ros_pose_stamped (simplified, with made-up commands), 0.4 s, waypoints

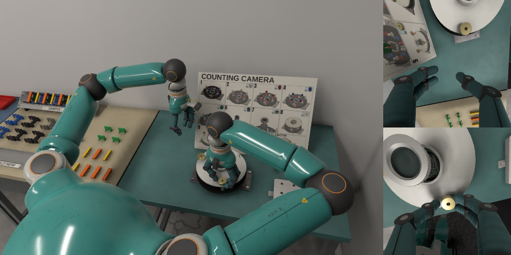R 418 -112 79, 1 0 -100, 11 -99 0, 26, tips 0 -22 145, 12 20 146, -12 22 147. L 512 100 141, 0 0 -100, -100 -4 0, 33, tips 0 26 145, 12 -25 147, -12 -25 147. Base. Camera -59 -406 789, 59 48 -65, 57 -82 -9
right_pose: {position: {x: 0.4182, y: -0.1123, z: 0.0791}, orientation: {x: -0.998, y: -0.057, z: -0.005, w: 0.001}}
right_gripper: {position: 0.0255}
right_thumb: {thumb_x: 0.0000, thumb_y: -0.0218, thumb_z: 0.1447}
right_index: {index_x: 0.0115, index_y: 0.0200, index_z: 0.1464}
right_middle: {middle_x: -0.0115, middle_y: 0.0215, middle_z: 0.1467}
left_pose: {position: {x: 0.5116, y: 0.1005, z: 0.1409}, orientation: {x: -0.720, y: 0.694, z: -0.001, w: 0.002}}
left_gripper: {position: 0.0333}
left_thumb: {thumb_x: 0.0000, thumb_y: 0.0255, thumb_z: 0.1454}
left_index: {index_x: 0.0115, index_y: -0.0248, index_z: 0.1466}
left_middle: {middle_x: -0.0115, middle_y: -0.0249, middle_z: 0.1468}
base: {forward: 0.0000, left: 0.0000, turn_left: 0.000}

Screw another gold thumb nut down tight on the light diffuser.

right_pose: {position: {x: 0.4172, y: -0.1123, z: 0.0796}, orientation: {x: -0.892, y: -0.452, z: 0.000, w: -0.001}}
right_gripper: {position: 0.0319}
right_thumb: {thumb_x: 0.0000, thumb_y: -0.0248, thumb_z: 0.1457}
right_index: {index_x: 0.0115, index_y: 0.0240, index_z: 0.1465}
right_middle: {middle_x: -0.0115, middle_y: 0.0243, middle_z: 0.1467}
left_pose: {position: {x: 0.5117, y: 0.1005, z: 0.1409}, orientation: {x: -0.720, y: 0.694, z: 0.000, w: 0.002}}
left_gripper: {position: 0.0335}
left_thumb: {thumb_x: 0.0000, thumb_y: 0.0258, thumb_z: 0.1455}
left_index: {index_x: 0.0115, index_y: -0.0251, index_z: 0.1465}
left_middle: {middle_x: -0.0115, middle_y: -0.0246, middle_z: 0.1468}
